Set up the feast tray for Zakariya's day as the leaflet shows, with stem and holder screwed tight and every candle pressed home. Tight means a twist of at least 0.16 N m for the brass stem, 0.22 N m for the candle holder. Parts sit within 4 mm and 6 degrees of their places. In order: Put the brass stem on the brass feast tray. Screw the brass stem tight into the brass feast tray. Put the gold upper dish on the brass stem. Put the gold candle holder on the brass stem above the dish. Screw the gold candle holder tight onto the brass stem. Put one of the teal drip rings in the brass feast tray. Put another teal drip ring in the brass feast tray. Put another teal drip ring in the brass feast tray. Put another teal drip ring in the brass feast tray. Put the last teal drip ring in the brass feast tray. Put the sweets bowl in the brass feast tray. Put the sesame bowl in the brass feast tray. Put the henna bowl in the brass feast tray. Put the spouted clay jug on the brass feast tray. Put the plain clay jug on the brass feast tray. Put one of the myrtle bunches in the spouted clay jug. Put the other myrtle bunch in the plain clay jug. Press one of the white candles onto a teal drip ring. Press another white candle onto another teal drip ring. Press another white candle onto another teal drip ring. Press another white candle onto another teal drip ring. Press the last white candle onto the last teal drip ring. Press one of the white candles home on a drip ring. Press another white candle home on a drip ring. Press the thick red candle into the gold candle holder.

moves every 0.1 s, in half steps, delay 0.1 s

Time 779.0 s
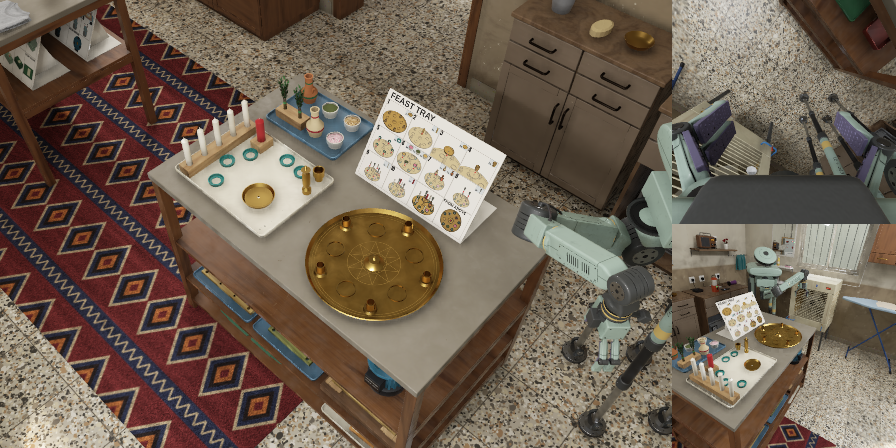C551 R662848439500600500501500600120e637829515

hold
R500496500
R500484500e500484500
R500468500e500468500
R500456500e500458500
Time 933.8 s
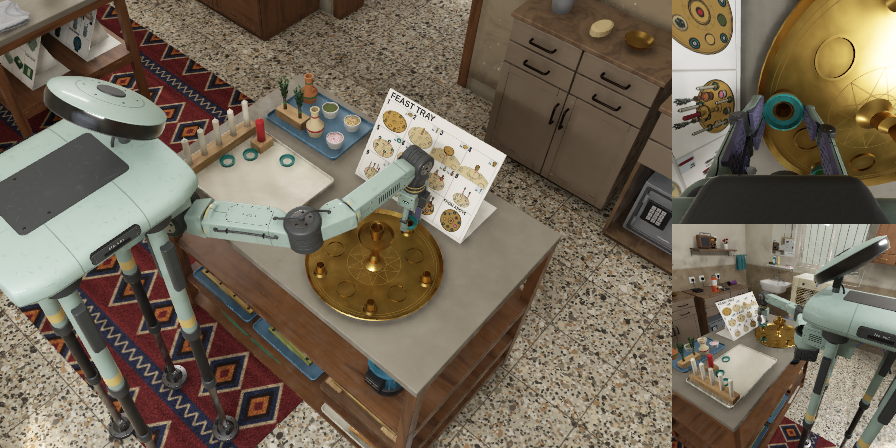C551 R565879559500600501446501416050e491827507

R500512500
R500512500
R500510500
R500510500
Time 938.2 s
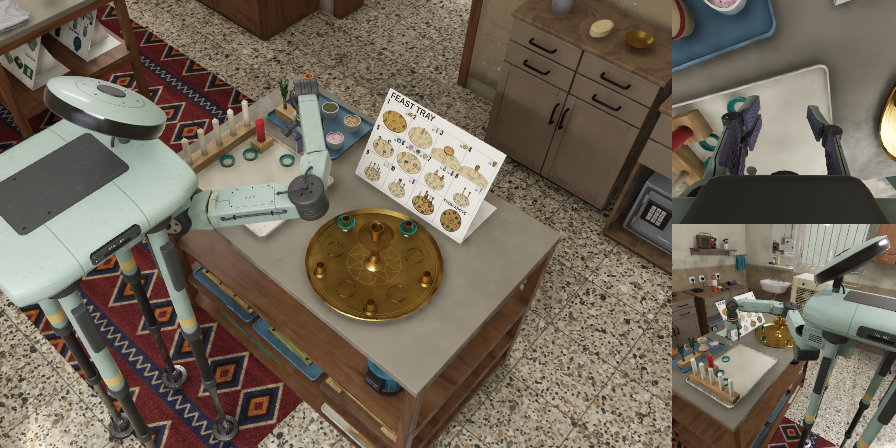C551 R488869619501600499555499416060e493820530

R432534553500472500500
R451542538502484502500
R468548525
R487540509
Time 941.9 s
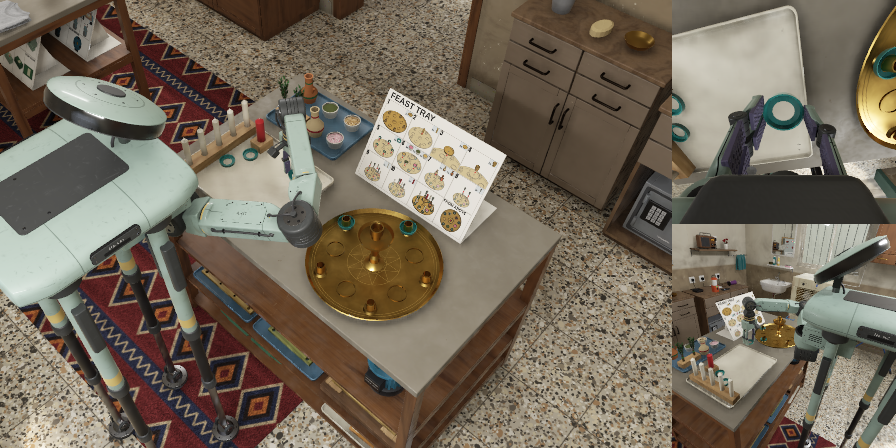C551 R482865590501600500557500418049e489817504

R528490396500512500500
R529492394498512500500e440490401
R527494394498514500500e429472410
R527494394498514500500e429486416
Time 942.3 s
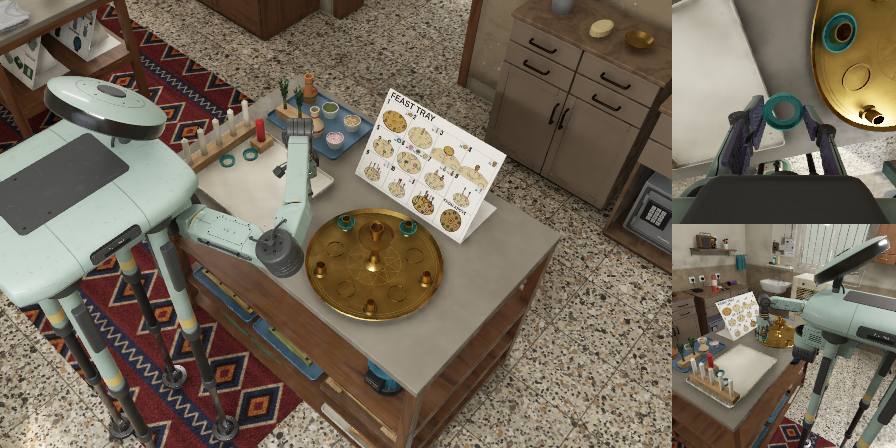C551 R488863568501600500549500413049e477817482

R529496394498514500500e432510422
R528498396498514502500e431510430
R528502396500514500500e421486439
R526506398500512500500e420486443
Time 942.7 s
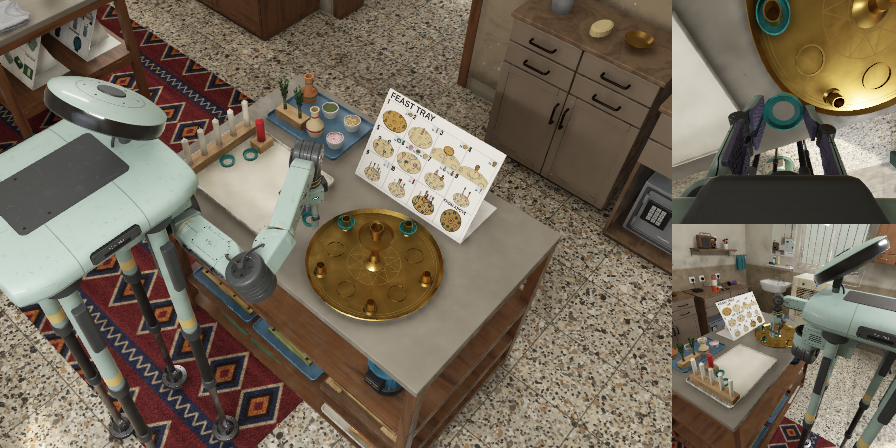C551 R494862545500600500539500408049e462817465

R526514400498512500500
R523528410498510500500
R517542433498506500500
R511552461
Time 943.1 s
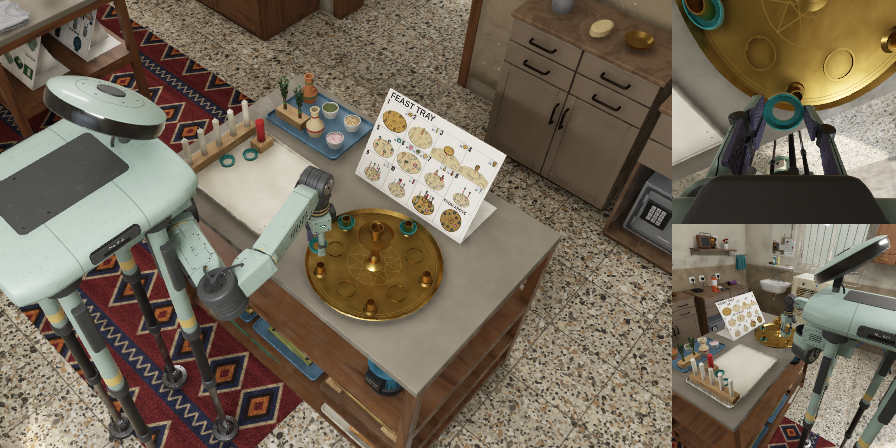C551 R499867525500600500532500405049e447818454

R505554486
R500542498
R500526500
R500514500
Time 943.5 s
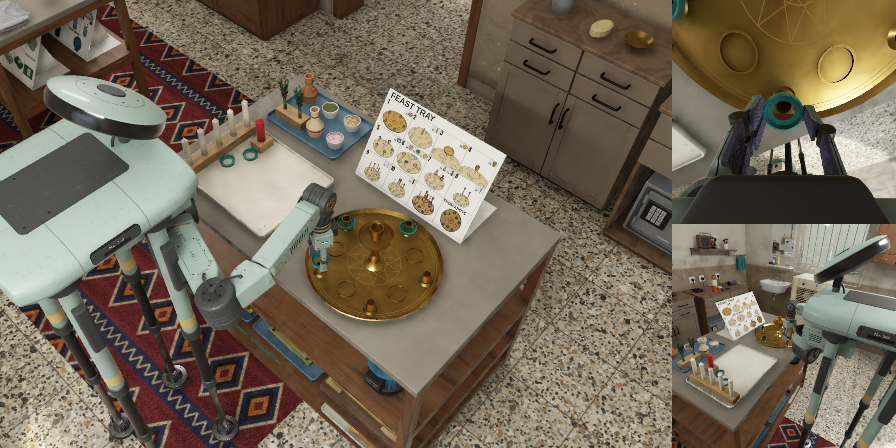C551 R500877521500600499531499405049e444824451

hold
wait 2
R500502500
R500504500
R500506500
